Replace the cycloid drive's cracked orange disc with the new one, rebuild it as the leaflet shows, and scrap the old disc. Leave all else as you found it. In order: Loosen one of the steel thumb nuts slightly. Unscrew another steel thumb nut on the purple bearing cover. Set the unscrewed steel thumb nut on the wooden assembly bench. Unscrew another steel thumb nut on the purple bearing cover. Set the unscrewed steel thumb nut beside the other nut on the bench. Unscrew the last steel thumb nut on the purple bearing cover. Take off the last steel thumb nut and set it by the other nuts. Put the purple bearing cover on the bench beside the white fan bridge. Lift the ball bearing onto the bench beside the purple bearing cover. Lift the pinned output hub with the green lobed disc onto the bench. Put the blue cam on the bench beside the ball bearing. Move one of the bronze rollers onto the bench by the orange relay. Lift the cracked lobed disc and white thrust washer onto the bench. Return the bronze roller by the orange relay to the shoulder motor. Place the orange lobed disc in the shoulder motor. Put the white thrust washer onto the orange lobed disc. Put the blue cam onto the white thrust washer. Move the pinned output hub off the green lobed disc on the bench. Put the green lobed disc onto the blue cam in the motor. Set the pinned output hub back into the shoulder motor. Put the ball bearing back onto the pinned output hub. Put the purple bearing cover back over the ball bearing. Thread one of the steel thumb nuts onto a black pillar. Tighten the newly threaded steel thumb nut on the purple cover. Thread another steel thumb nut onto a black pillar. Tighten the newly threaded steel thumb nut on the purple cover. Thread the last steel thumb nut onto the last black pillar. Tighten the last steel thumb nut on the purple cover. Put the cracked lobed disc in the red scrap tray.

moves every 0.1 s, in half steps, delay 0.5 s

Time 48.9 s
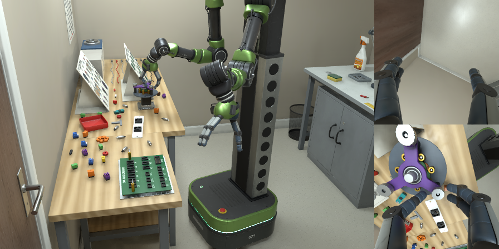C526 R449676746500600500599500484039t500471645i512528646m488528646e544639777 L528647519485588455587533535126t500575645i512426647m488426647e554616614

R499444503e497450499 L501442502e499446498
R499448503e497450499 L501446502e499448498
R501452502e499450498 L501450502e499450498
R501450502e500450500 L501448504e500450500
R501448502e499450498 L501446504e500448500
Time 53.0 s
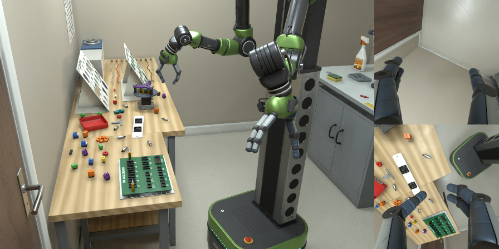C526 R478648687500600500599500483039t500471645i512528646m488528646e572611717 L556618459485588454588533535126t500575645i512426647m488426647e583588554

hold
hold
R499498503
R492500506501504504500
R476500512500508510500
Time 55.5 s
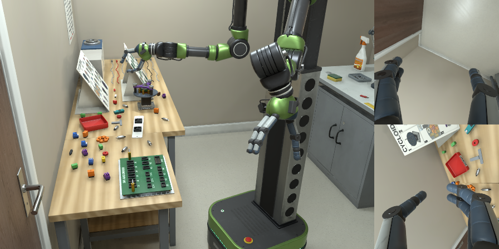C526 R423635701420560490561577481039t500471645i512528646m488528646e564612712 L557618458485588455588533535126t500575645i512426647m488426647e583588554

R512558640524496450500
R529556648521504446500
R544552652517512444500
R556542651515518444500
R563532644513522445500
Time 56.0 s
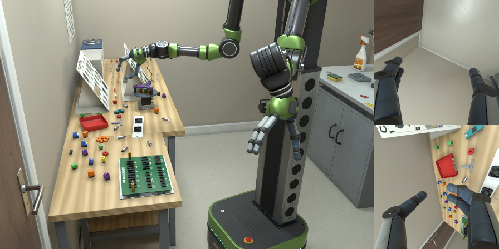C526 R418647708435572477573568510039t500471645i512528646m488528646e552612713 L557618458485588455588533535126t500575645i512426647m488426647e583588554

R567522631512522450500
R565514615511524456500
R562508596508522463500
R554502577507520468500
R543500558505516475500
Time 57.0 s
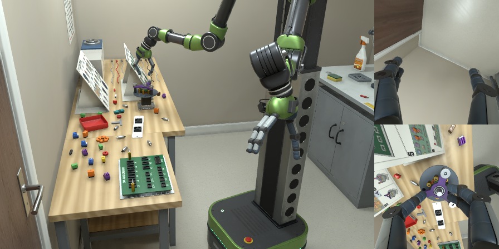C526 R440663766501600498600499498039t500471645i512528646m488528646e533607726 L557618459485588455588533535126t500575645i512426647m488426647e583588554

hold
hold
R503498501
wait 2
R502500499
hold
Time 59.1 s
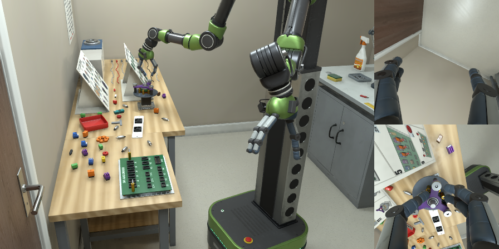C526 R444667771508600500599492493031t500476645i512524646m488523646e532606728 L557618459485588455588533535126t500575645i512426647m488426647e583588554

R503516501
R503512501
hold
hold
hold
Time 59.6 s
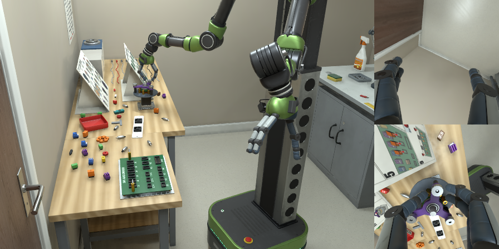C526 R444674771507600499599493493034t500474645i512525646m488525646e532606728 L557618459485588455588533535126t500575645i512426647m488426647e583588554

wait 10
Rt500502500i500498500m500498500
Rt500505500i500495500m500496500
hold
Rt500505500i500495500m500496500
Rt500505500i500495500m500496500
Rt500505500i500495500m500496500
Rt500505500i500501500m500496500
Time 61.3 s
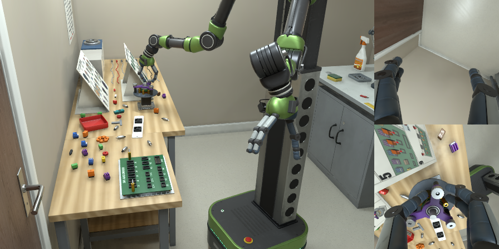C526 R444676771507600499600493493032t500475645i512524646m488524646e532607728 L557618459485588455588533535126t500575645i512426647m488426647e583588554

Rt500499500i500501500m500496500
Rm500496501
R503500501t500508497i500493498m500496499
Rt500516494i500488496m500491496
Rt500516494i500488496m500490495
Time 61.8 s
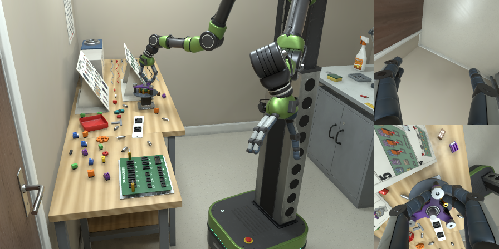C526 R444676771507600499600493493020t500482646i512519647m488518646e532607728 L557618459485588455588533535126t500575645i512426647m488426647e583588554

Rt500517493i500487495m500489495
hold
Ri500486495
Rt500517493m500489496
R503498501500496500500
R503498501500488500500t500519491i500484494m500487495
R503498501500476500500t500520491i500483494
R503498501500466500500t500521491m500486495
R503498501500458500500t500522490i500482493m500485494
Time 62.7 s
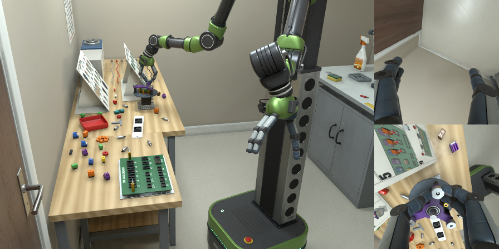C526 R444676770507600499600493493016t500484645i512518646m488515646e532607728 L557618459485588455588533535126t500575645i512426647m488426647e583588554

R503498501500454500500
R503498501500452500500i500481493
R501498502500452500500
R501498502498452501500
R502498503498452501500
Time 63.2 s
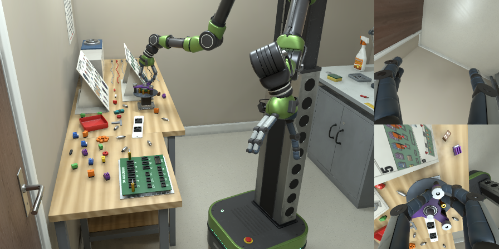C526 R444676770507600501599493508015t500484645i512518646m488515646e532606728 L557618459485588455588533535126t500575645i512426647m488426647e583588554

R502496503500452500500
R502498503500452500500
R502498503500452500500
R501498502500452500500
R499498503500452500500
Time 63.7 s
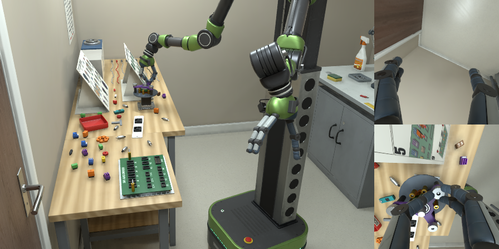C526 R444676770506600503590493544009t500488644i512516646m488511645e529605731 L557618459485588455588533535126t500575645i512426647m488426647e583588554

R499498503500452500500
R501498504500452500500
R501498504500452500500
R501496504500454500500
R499496503500454500500
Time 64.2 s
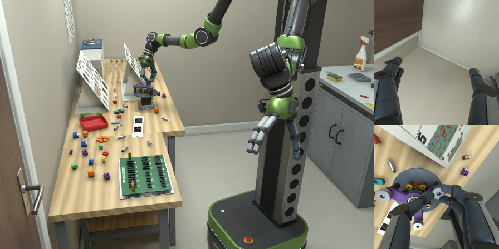C526 R445676770505600506568493573009t500488643i512516646m488511645e526603734 L557618459485588455588533535126t500575645i512426647m488426647e583588554

R499496503500452500500
R499496503500452500500
R499496503500452500500
R499498503500452500500
R499498503500452500500
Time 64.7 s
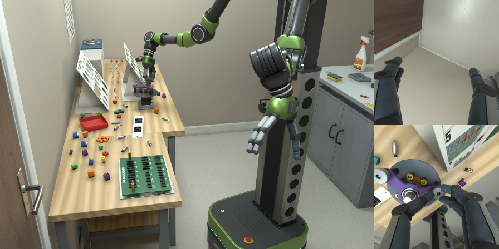C526 R445676770503600507537493593009t500488643i512516646m488511645e521600737 L557618458485588455588533535126t500575645i512426647m488426647e583588554

R497496502500452500500
R497496502500452500500
R497496502500452500500
R497496502500452500500
R497496502500452500500
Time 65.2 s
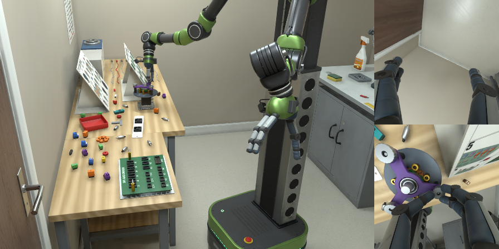C526 R445676770500600507501493600009t500488643i512516646m488511645e517597739 L557618459485588455588533535126t500575645i512426647m488426647e583588554

R497496502500452500500
R497496502500452500500
R496496501501452502500
R496496501501452502500
R496496501501452502500
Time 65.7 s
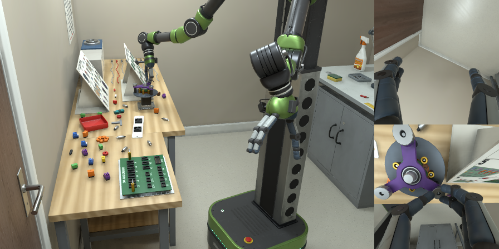C526 R446676770498600506465493593009t500488643i512516646m488511645e512593741 L557618459485588455588533535126t500575645i512426647m488426647e583588554

R497496499500452500500
R496496498500452500500
R494496499500452500500
R496498498501452502500
R496498498501450502500
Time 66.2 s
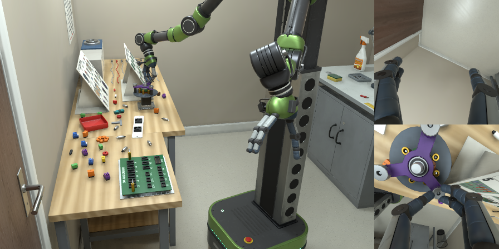C526 R446676771495600505434493575009t500488643i512516646m488511645e508590741 L557618459485588454588533535126t500575645i512426647m488426647e583588554

R496498498501450502500
R496498498500450500500
R496498498500452500500
R496498498500452500500
R496498498501452502500
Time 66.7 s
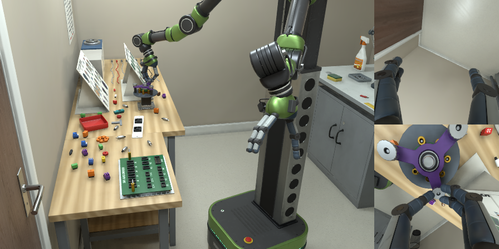C526 R446676771494600503411493546009t500488643i512516646m488511645e506589741 L557618459485588454588533535126t500575645i512426647m488426647e583588554

R497498495501452502500
R497498495501452502500
R497498495500450500500
R497498495500450500500
R497498495500450500500
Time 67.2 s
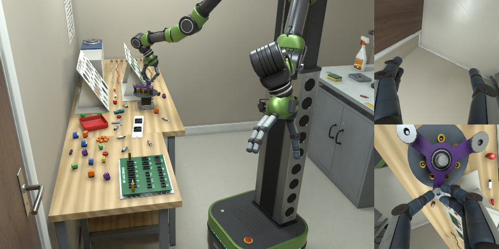C526 R446676771494600500401494511009t500488643i512515646m488511645e505589738 L557618459485588454588533535126t500575645i512426647m488426647e583588554

R498498494501452502500
R498498494501452502500
R498498494501452502500
R498498494500452500500
R498498494500452500500
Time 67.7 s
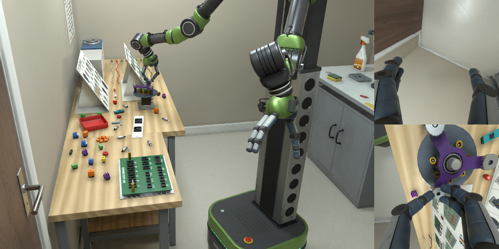C526 R446676772494600498404493474009t500488644i512515646m488511645e507592736 L557618459485588454588533535126t500575645i512426647m488426647e583588554

R500498493501450502500
R500500493501450502500
R500500493501452502500
R500498493500452500500
R501498494500452500500
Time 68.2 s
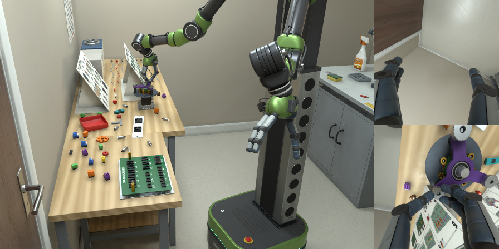C526 R445676772495600496419493441009t500487644i512515646m488511645e511595732 L556618459485588454588533535126t500575645i512426647m488426647e583588554

R501498494500450500500
R501498494499452503500
R501498494499452503500
R503498493501452502500
R503498493500452500500
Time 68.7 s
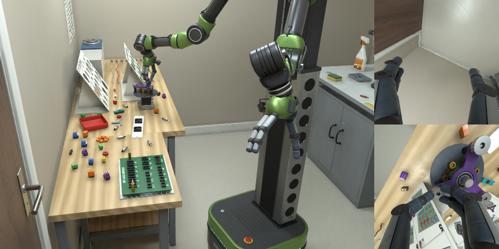C526 R445676772497600494446493416009t500487644i512515646m488511645e515599730 L556618459485588454588533535126t500575645i512426647m488426647e583588554

R503498493500452500500
R503498493498452501500
R503498493500452500500
R504498492501452502500
R505498494501452502500
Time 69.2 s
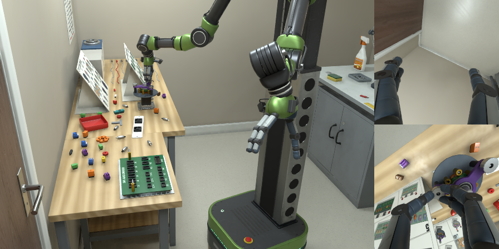C526 R444676772499600493477493403009t500487644i512515646m488511645e520602728 L556618459485588454588533535126t500575645i512426647m488426647e583588554

R505498494498454501500
R504498495498460501500i500484493m500490496
R504498495498470501500
R505498497500482500500
hold
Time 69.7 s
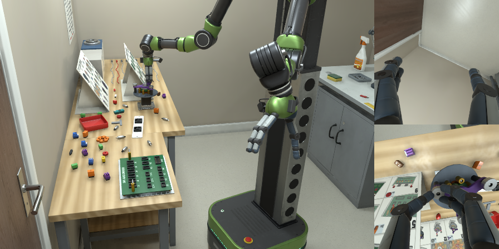C526 R444676772502600494517493402009t500487644i512515646m488511645e525604726 L556618459485588454588533535126t500575645i512426647m488426647e583588554

R507500495500498500500
hold
hold
hold
hold
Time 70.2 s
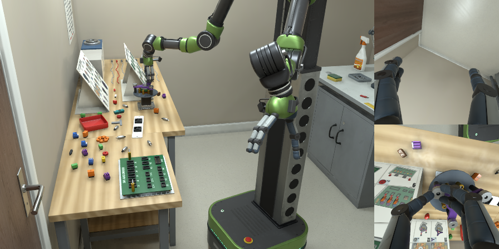C526 R444676772503600494540493409009t500487644i512515646m488511645e528606726 L557618459485588454588533535126t500575645i512426647m488426647e583588554

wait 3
Rt500513494i500489496m500493497
Rt500503499i500497499m500498499
Rt500499500i500501500m500501500
Rt500498500i500503500m500503500
Rt500498500i500504500m500504500
Rt500496500i500506500m500508500
R503500501t500491500i500507500m500513501
Rt500490500m500512501
Rt500494501i500504501m500507501
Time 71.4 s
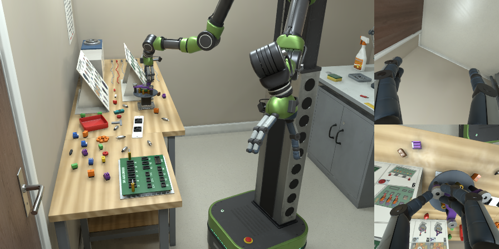C526 R444676771503600494541493409012t500484644i512516646m488511645e529606725 L557618459485588455588533535126t500575645i512426647m488426647e583588554

Rt500498501m500502501
Rt500501501
hold
hold
hold
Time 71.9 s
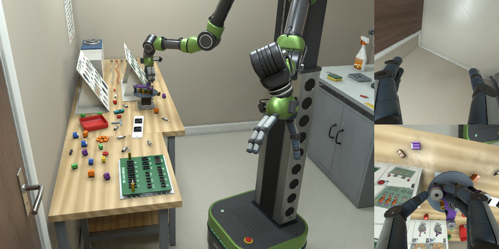C526 R445676771503600494541493409033t500474645i512523646m488525646e529606725 L557618459485588455588533535126t500575645i512426647m488426647e583588554

R501498502500508500500
R501500502500516500500
R503500501500530500500
R503500501500544500500
R503498501500562500500
R501498502500574500500
R504498502500584500500
R504500502500588500500
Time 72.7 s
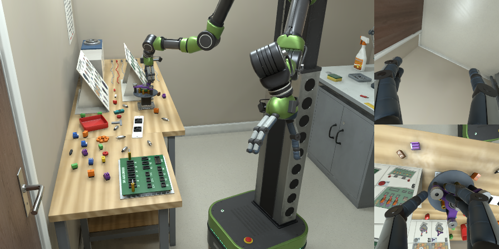C526 R444676771503600494537493407034t500474646i512525647m488525647e528606725 L557618459485588455588533535126t500575645i512426647m488426647e583588554

R504498502500592500500
R503498501500592500500
R503498501499594498500
R503498501499592498500
R503498501499592498500
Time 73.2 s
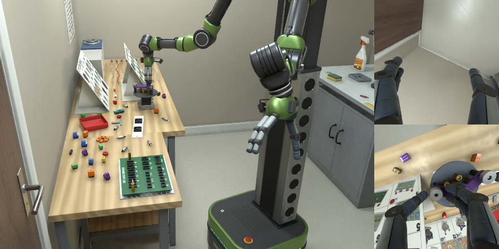C526 R445676771499600493490493401034t500474646i512525647m488525647e523603727 L557618459485588455588533535126t500575645i512426647m488426647e583588554

R504498499500592500500
R503498501500594500500
R503498501500594500500
R503498501499592498500
R504498499499592498500
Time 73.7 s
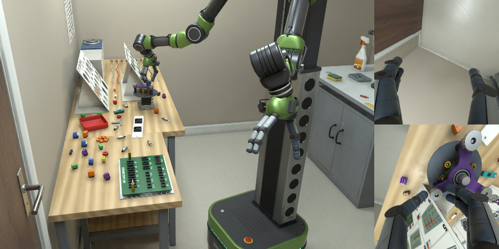C526 R445676771494600495427493432034t500474646i512525647m488525647e513597731 L557618459485588455588533535126t500575645i512426647m488426647e583588554

R503498501499592498500
R503498498498594501500
R502496499498594501500
R503498498498592501500
R502498499500592500500
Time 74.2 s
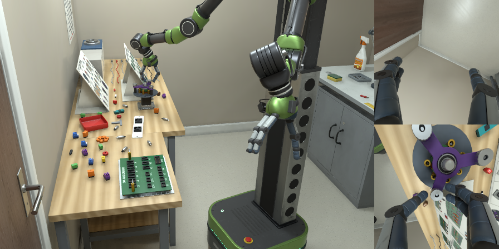C526 R445676771493600500400493498034t500474646i512525647m488525647e506591737 L557618459485588455588533535126t500575645i512426647m488426647e583588554

R502498499500592500500
R500498500500594500500
R500500500498594501500
R500498500498594501500
R502498499498592501500
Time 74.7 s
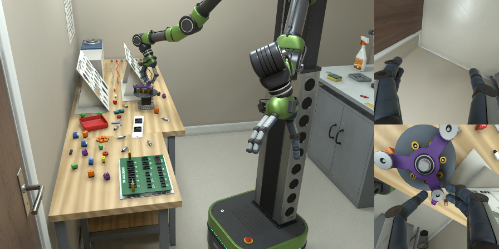C526 R445676770495600505424493564034t500474646i512525647m488525647e506589741 L557618459485588455588533535126t500575645i512426647m488426647e583588554

R498496501501592502500
R494498502501592502500
R485498503502594503500
R492504503500594500500
R495502503501594502500
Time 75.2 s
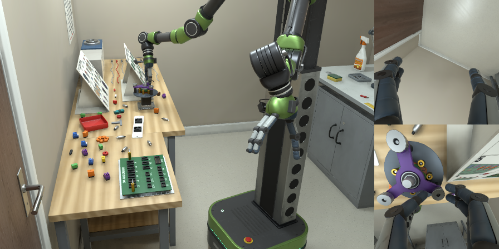C526 R445676770500600507486493599035t500473646i512525647m488525647e513594741 L557618459485588455588533535126t500575645i512426647m488426647e583588554

R501502504501594502500
R502502503501594502500t500499500
R502502503501592502500
R499500503501590502500
R499500503501584502500
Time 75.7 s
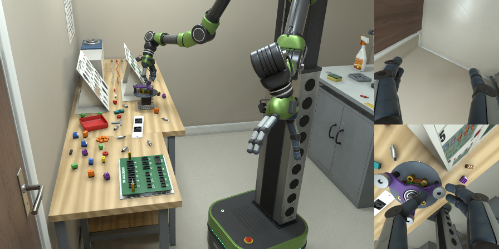C526 R444676770504600505554493584034t500474646i512525647m488525647e523601736 L556618458485588455588533535126t500575645i512426647m488426647e583588554

R499498503500574500500
R501498502500560500500
R501498502502544499500
R504500502503530501500
R504500502501518502500
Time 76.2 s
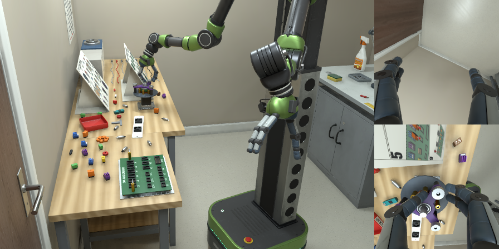C526 R444676770507600501596493526034t500474645i512525647m488525647e530605730 L557618459485588455588533535126t500575645i512426647m488426647e583588554

hold
R501498502500502500500
hold
hold
hold
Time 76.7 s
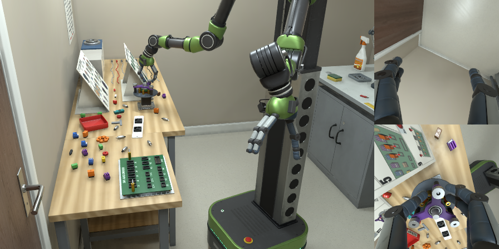C526 R444676771507600499598493483035t500474645i512525647m488525647e532607727 L557618459485588455588533535126t500575645i512426647m488426647e583588554

hold
hold
hold
hold
Rt500503500i500496500m500496500
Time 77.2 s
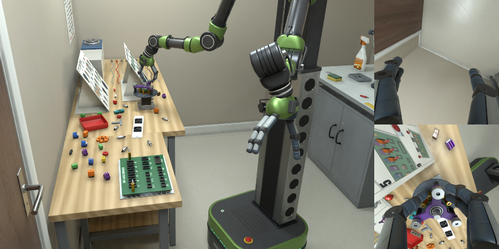C526 R444676771507600499598493479035t500474645i512525647m488525647e533607727 L557618459485588455588533535126t500575645i512426647m488426647e583588554

Rt500505500i500494500m500495500
Rt500505500m500495500
Rt500505500i500494500m500495500
Rt500505500i500494500m500495500
Rt500505500i500499500m500495500
Rt500505500i500500499m500495500
Rt500502499i500495498m500498499
Rt500508497i500490497m500494498
Rt500511495i500487496m500491496
hold
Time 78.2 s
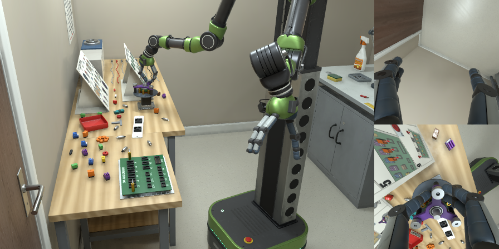C526 R444676771507600499598493479021t500481645i512519647m488518647e533607727 L557618459485588455588533535126t500575645i512426647m488426647e583588554

hold
R500498500500494500500
R502498499500484500500
R502498499500472500500
R502498499500462500500
R500498500500454500500
R500498500498448501500
R502498499498446501500
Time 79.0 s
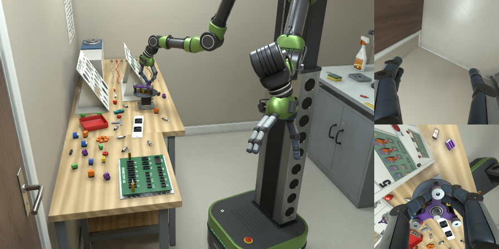C526 R444676771507600499598493480016t500484645i512518647m488516646e533607727 L557618459485588455588533535126t500575645i512426647m488426647e583588554

R502498499498444501500t500511496i500487496m500491497
R502498499500444500500i500488496m500492497
R502498499500446500500t500512496i500486496m500490497
R502498499499446498500t500511495i500487495m500490496
R502498499499446498500t500507497i500490496m500494498
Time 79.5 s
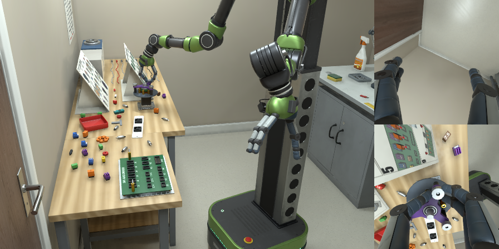C526 R444676770507600501599493509016t500484645i512518647m488516646e532606729 L557618459485588455588533535126t500575645i512426647m488426647e583588554

R502498499500444500500i500489496
R502498499498444501500t500509497i500488496m500493498
R502498499498446501500t500510496i500486495m500491497
R502498499499446498500t500511495m500490496
R503498501500446500500
